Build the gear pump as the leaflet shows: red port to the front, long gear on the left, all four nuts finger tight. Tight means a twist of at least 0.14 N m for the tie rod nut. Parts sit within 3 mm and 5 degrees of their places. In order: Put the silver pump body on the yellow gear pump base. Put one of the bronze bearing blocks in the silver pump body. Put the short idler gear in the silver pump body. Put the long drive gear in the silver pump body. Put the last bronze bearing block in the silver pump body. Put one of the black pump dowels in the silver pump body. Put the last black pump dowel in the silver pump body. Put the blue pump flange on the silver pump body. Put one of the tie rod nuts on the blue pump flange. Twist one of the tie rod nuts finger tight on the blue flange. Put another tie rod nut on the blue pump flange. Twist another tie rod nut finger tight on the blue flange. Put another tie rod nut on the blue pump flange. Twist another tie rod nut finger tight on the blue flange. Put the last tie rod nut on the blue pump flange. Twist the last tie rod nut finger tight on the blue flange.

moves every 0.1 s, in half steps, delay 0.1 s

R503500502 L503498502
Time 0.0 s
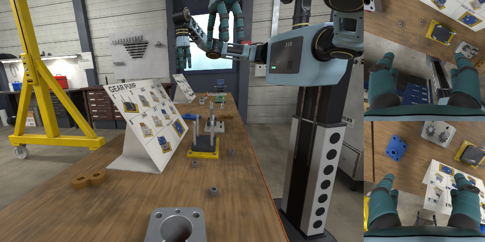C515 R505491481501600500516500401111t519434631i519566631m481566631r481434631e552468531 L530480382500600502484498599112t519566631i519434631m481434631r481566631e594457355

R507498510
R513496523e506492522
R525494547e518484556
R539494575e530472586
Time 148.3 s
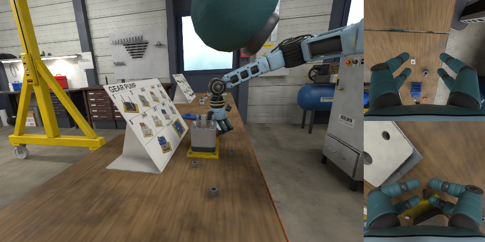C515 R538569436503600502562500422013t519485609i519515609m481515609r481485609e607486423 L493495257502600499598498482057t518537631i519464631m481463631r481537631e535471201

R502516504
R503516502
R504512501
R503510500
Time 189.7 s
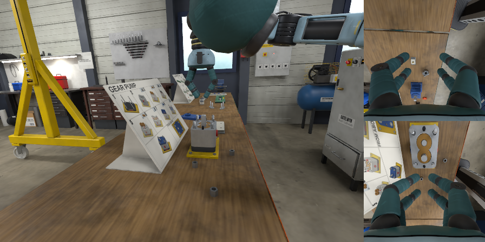C515 R517514395501600501598500479015t519484631i519515631m481515631r481485631e591469414 L493495256502600499598498482057t518537631i519464631m481463631r481537631e535472201

R503470500
hold
R503496500
hold
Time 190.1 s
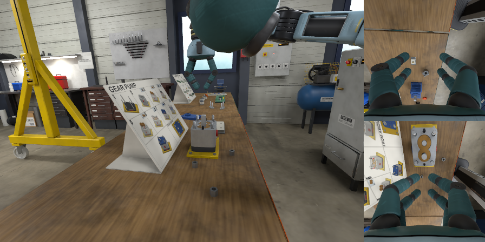C515 R517509395501600501598499479015t519484631i519515631m481515631r481485631e590467413 L493495256502600499598498483057t518537631i519464631m481463631r481537631e535472201

hold
B501498501
B505491504
B510481509
B516471514
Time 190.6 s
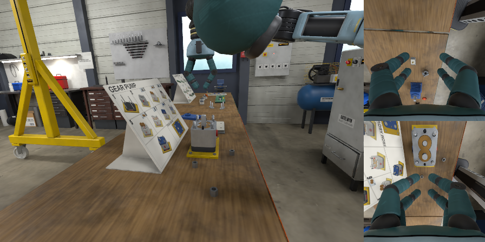C515 R516508395501600501598500480015t519484631i519515631m481515631r481485631e590467414 L494495257502600499599498483057t518537631i519464631m481463631r481537631e535472202

B521462518
B525454521
B529448525
B531444527
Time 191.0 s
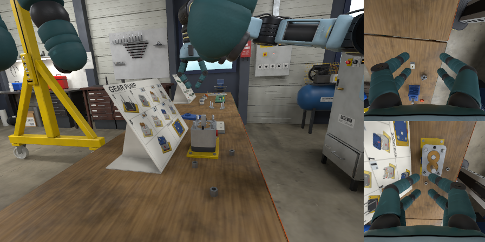C515 R510509410501600501599499485015t519484631i519515631m481515631r481485631e583467429 L495495270502600499599498489057t518537631i519464631m481463631r481537631e539471215

B533441528
B534440529
B534441529
B532443527
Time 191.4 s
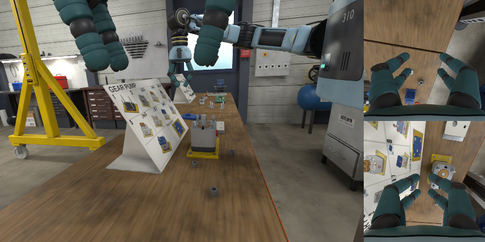C515 R499509428501600501600499493015t519484631i519515631m481515631r481485631e571467454 L496495288502600499600498497057t518537631i519464631m481463631r481537631e544472236

B529447525
B526453522
B522461519
B517469515
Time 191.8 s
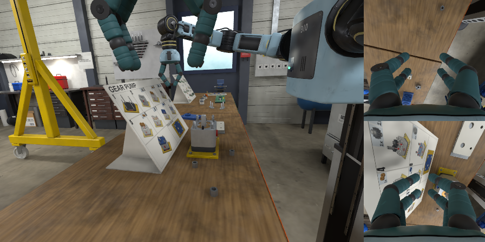C515 R489509444501600501600499500015t519484631i519515631m481515631r481485631e558467475 L495495304502600499600498504057t518537631i519464631m481463631r481537631e548472256

B511478510
B506489505
hold
hold
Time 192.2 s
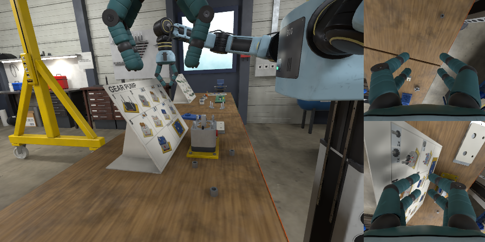C515 R484509450501600501600499503015t519484631i519515631m481515631r481485631e552467484 L495495310502600499600498507057t518537631i519464631m481463631r481537631e549472265

hold
hold
hold
hold
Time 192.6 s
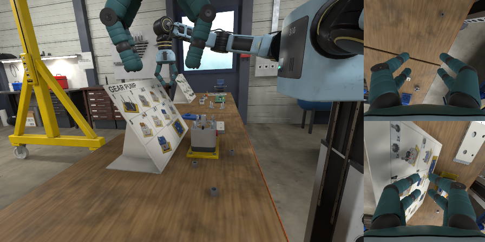C515 R485509448501600501600499503015t519484631i519515631m481515631r481485631e552467484 L495495309502600500600498507057t518537631i519464631m481463631r481537631e549472265

hold
hold
hold
hold
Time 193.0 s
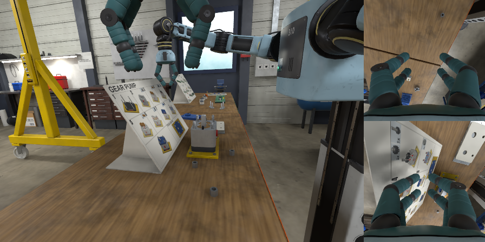C515 R485509449501600501600499503015t519484631i519515631m481515631r481485631e552467484 L495495309502600500600498506057t518537631i519464631m481463631r481537631e549472265

hold
R503498502t500499500i500502500m500502500r500498500
R505486506t500487500i500514500m500514500r500486500
R506474515500508500500t500475500i500526500m500526500r500474500
R515466537500532500500t500465500i500535500m500536500r500465500
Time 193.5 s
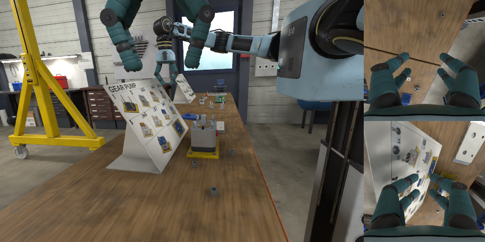C515 R485508449501600501600499503027t519478631i519521631m481521631r481479631e552466484 L495495309502600500600498506057t518537631i519464631m481463631r481537631e549472265

R522466560500560500500t500467500i500536500m500536500r500464500
R532472590500580500500t500477499
R539480610500586500500t500488499m500514499
R543490621500588500500
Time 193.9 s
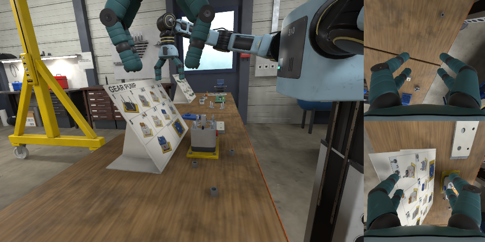C515 R488502460501600501595499469100t519441631i519558632m481558632r481442632e556465488 L495495309502600500600498506057t518537631i519464631m481463631r481537631e549472265

R546496621500586500500
R544500617501588498500
R544500614501590498500
R541500614501592498500
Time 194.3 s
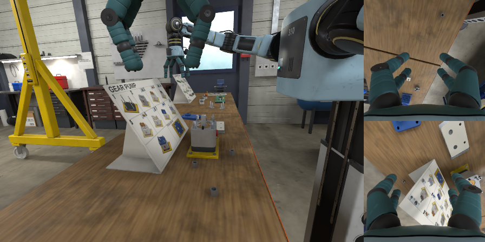C515 R496502480501600500568499426106t519439631i519561631m481560631r481439631e566466497 L495495309502600500600498506057t518537631i519464631m481463631r481537631e549472265

R543498616501592498500
R543500616501592498500
R542502613503592500500
R540508609502592501500e539504518
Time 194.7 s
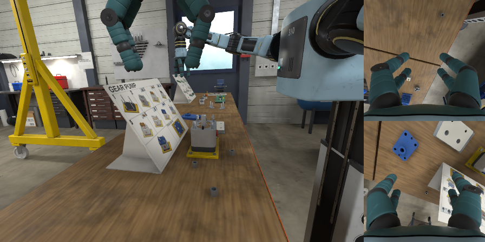C515 R503502499502600499520499402106t519439631i519561631m481561631r481439631e575467502 L495495309502600500600498506057t518537631i519464631m481463631r481537631e549472265

R538514602502592501500
R533524588500590500500
R529538575501584498500
R524564564501558498500
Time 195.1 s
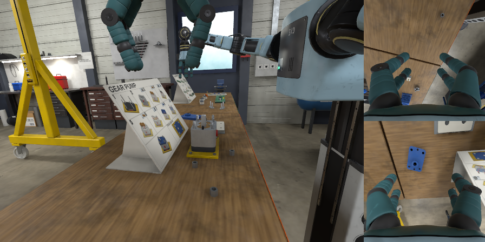C515 R509505515501600499467499406106t519439631i519561631m481561631r481439631e581469505 L495495309502600500600498506057t518537631i519464631m481463631r481537631e549472265

R523590555503532500500
R520612540
R517624523
R510632510
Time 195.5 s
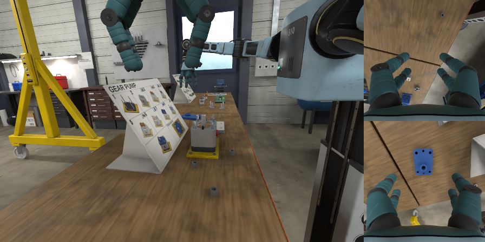C515 R512520524501600499448500414106t519439631i519561631m481561631r481439631e585473507 L495495309502600500600498506057t518537631i519464631m481463631r481537631e548472265

R506632502
R501626498
R502612497e493524500
R502582497e491514498
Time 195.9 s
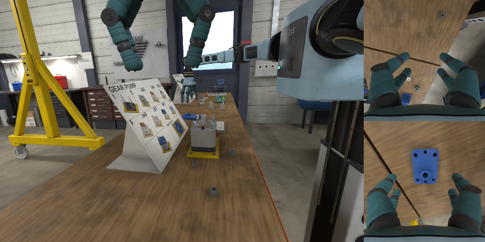C515 R513542525502600499448500414106t519439631i519561631m481561631r481439631e586479508 L495495309502600499600498507057t518537631i519464631m481463631r481537631e549472265

R504554498
R504526498
hold
hold
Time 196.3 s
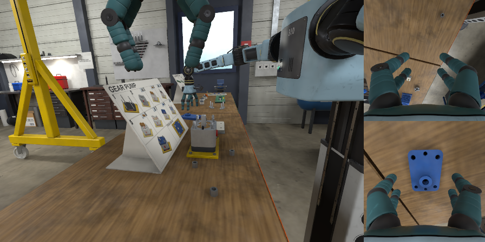C515 R513552525501600500448500414106t519439631i519561631m481561631r481439631e585482508 L495495309502600499600498506057t518537631i519464631m481463631r481537631e548472265

hold
R501498498
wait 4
R501498498
hold
hold
R501510496
R502524494
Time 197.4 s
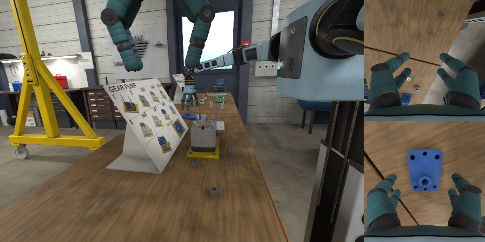C515 R513552525501600500449500414106t519439631i519561631m481561631r481439631e585482508 L495495309502600499600498506057t518537631i519464631m481463631r481537631e548472265

R500546493500498500500
R500560493
R500562493
R501554496
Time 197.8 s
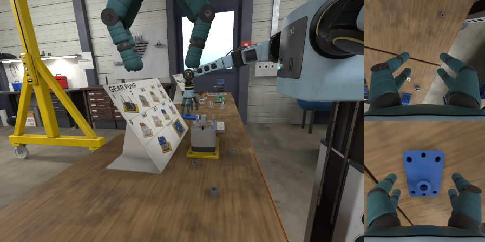C515 R512559523501600499449500414106t519439631i519561631m481561631r481439631e584483507 L495495309502600499600498506057t518537631i519464631m481463631r481537631e548472265

R502540497
R500530497
hold
R501508498
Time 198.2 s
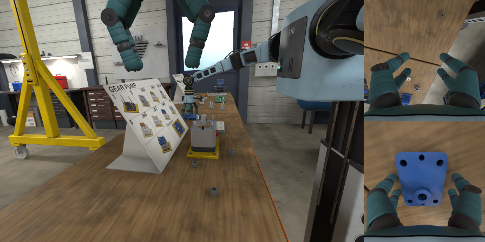C515 R512567523501600499449500414106t519439631i519561631m481561631r481439631e582486506 L495495309502600499600498506057t518537631i519464631m481463631r481537631e548472265

hold
hold
hold
Rt500506501i500496500m500496500r500504500
hold
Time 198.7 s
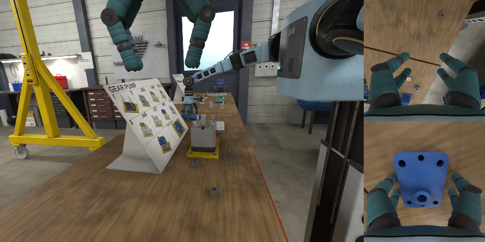C515 R512567523501600499449500414106t519439631i519561631m481561631r481439631e582487506 L495495309502600499600498506057t518537631i519464631m481463631r481537631e548472265

Ri500496500m500496500r500504500
Rt500504500i500496500m500496500r500504500
Rt500499500i500496500m500496500r500504500
Ri500496500m500496500r500504500
Ri500496500m500496500r500501500
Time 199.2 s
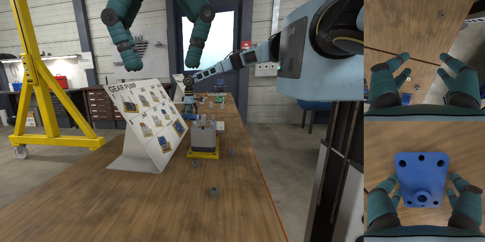C515 R512567523501600499449500414095t519445631i519556631m481555631r481444631e582487506 L495495309502600499600498506057t518537631i519464631m481463631r481537631e548472265

Ri500496500m500496500r500499500
Ri500496500m500496500
Ri500496500m500495500
Ri500496500m500495500
Ri500495500m500495500
Ri500495500m500495500
Ri500495500m500495500
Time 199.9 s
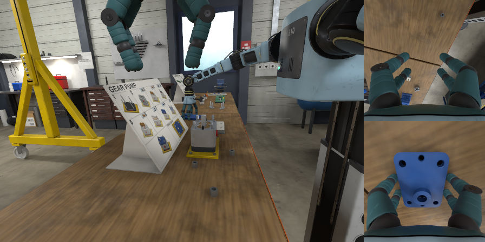C515 R512567523501600499449500414090t519442631i519549631m481547631r481443631e582487506 L495495309502600499600498506057t518537631i519464631m481463631r481537631e548472265

Ri500495500m500495500
Ri500495500m500500501
R503496500i500499500m500499500r500501500
R503494500t500510502i500484500m500484500r500517502
R503488500t500521502i500469497m500468496r500533501
R503480500t500529500i500458491m500458490r500545497
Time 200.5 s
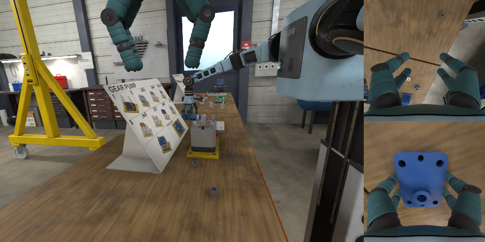C515 R512567523501600499449500414084t519444632i519544631m481544631r481445631e582486506 L495495309502600499600498507057t518537631i519464631m481463631r481537631e548472265

R503474500
R501472498m500459490
R501474498
hold
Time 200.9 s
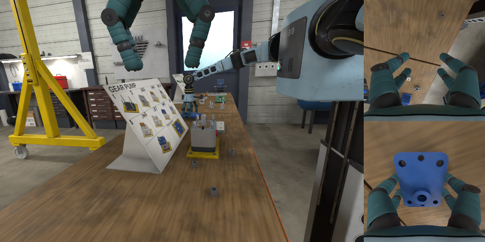C515 R512564523501600500449500414081t519446632i519544631m481544632r481446632e583485507 L495495309502600499600498506057t518537631i519464631m481463631r481537631e548472265

R501488498
hold
hold
hold
R504484488500490500500
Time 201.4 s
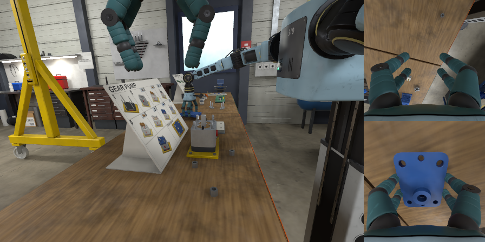C515 R512562523501600499449500414081t519446632i519544631m481544632r481446632e583485507 L495495309502600499600498506057t518537631i519464631m481463631r481537631e548472265

R507474475500480500500
R508460446500464500500
R510454417500454500500
R510448392500450500500
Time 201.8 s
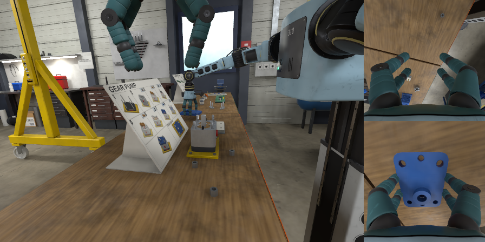C515 R513558518501600500461500408081t519446632i519544631m481544632r481446632e585484508 L495495309502600499600498506057t518537631i519464631m481463631r481537631e548472265

R509448376500450500500
R508454368498448499500
R509460363498444499500e488488499
R510460364498440499500e482488494
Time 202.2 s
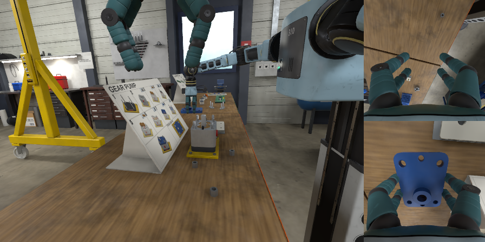C515 R514551498501600501490501401081t519446632i519544631m481544632r481446632e588482508 L495495309502600499600498507057t518537631i519464631m481463631r481537631e548472265

R513458367498438499500e476482492
R517458365498438499500
R517458362498438499500
R517458362498438499500
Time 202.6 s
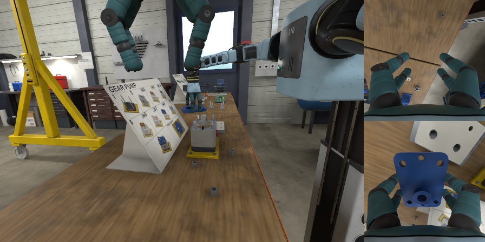C515 R516544476501600501525501403081t519446632i519544631m481544632r481446632e585479508 L495495309502600499600498507057t518537631i519464631m481463631r481537631e548472265

R516456367498438499500
R518456368498438499500
R521454367498438499500
R521454367498438499500e428474460
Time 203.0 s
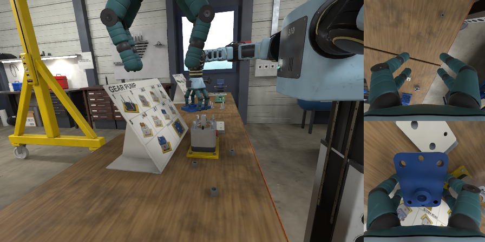C515 R518537454501600501558500418081t519446632i519544631m481544632r481446632e576477504 L495495309502600499600498506057t518537631i519464631m481463631r481537631e548472265

R518454368498438499500e422472451
R512456368498442499500e416474439
R506458366498448499500e413474426
R505460368497452500500
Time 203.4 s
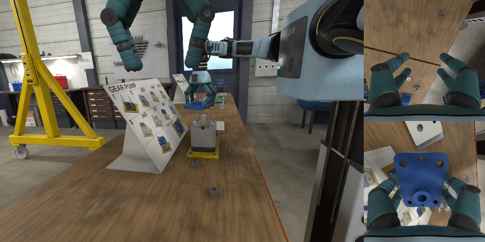C515 R520530432501600502582500443081t519446632i519544631m481544632r481446632e563473496 L495495309502600499600498506057t518537631i519464631m481463631r481537631e548472265

R505466375499452502500
R509474396499452502500
R510486424497454500500
R508502456497468500500
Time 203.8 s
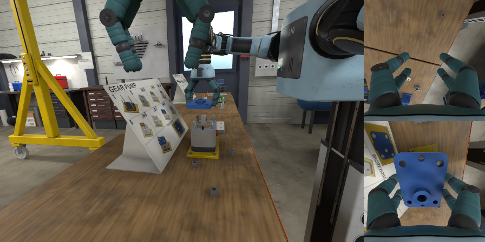C515 R520525412500600502595500468081t519446632i519544631m481544632r481446632e550469483 L495495309502600499600498506057t518537631i519464631m481463631r481537631e548472265

R507516485497482500500
R503524500
R502524504
R502516501500500500500
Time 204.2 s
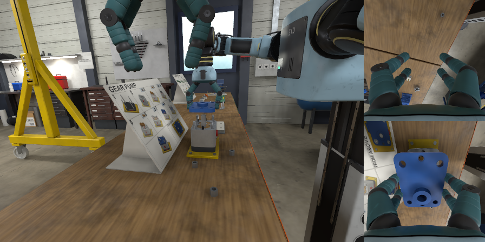C515 R520528409500600501598500479081t519446632i519544631m481544632r481446632e548471480 L495495309502600499600498506057t518537631i519464631m481463631r481537631e548472265

hold
hold
R503498502
hold
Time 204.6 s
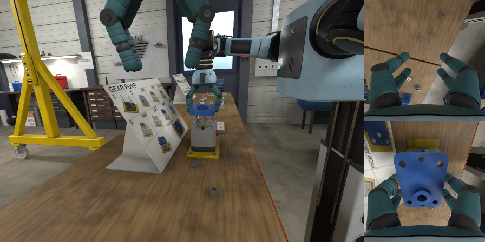C515 R520530409501600501598500479081t519446632i519544631m481544632r481446632e547472479 L495495309502600500600498507057t518537631i519464631m481463631r481537631e549472265

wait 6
R503498502
hold
hold
R508500506
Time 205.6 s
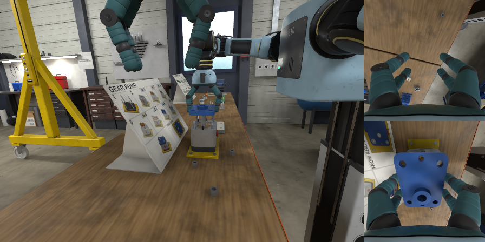C515 R520530409501600501598500479081t519446632i519544631m481544632r481446632e547472480 L495495309502600500600498506057t518537631i519464631m481463631r481537631e549472265

R511504508
hold
R505502506
hold
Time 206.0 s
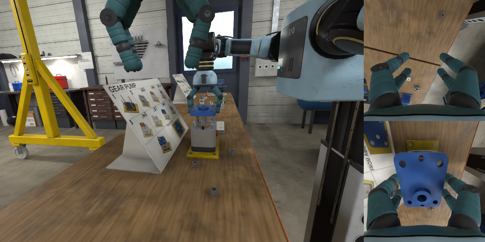C515 R521531410500600501598500479081t519446632i519544631m481544632r481446632e548472481 L495495309502600500600498506057t518537631i519464631m481463631r481537631e549472265

hold
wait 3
R503496500
R502498497
hold
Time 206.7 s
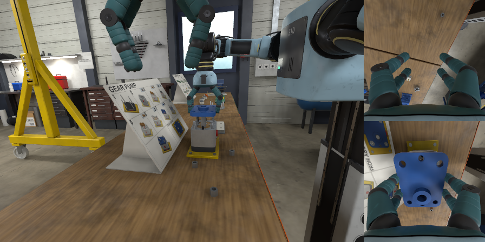C515 R521531410501600501598500479081t519446632i519544631m481544632r481446632e548472481 L495495309502600500600498506057t518537631i519464631m481463631r481537631e549472265

R501498498
hold
hold
Rr500542497
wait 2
R503502502
R503508502
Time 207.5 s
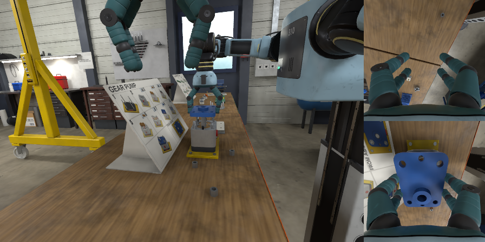C515 R521531409501600501598500479081t519446632i519544631m481544632r481446632e548472480 L495495309502600500600498506057t518537631i519464631m481463631r481537631e549472265

R505514504
R505514504
hold
hold
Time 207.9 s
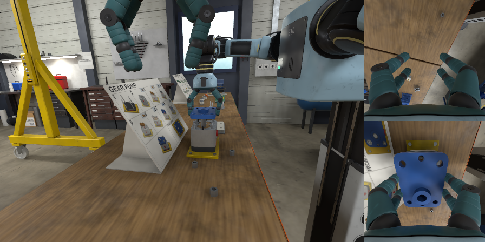C515 R521534410501600501598500479081t519446632i519544631m481544632r481446632e548473480 L495495309502600500600498506057t518537631i519464631m481463631r481537631e549472265

hold
hold
R503502502
R503506502
R503512502
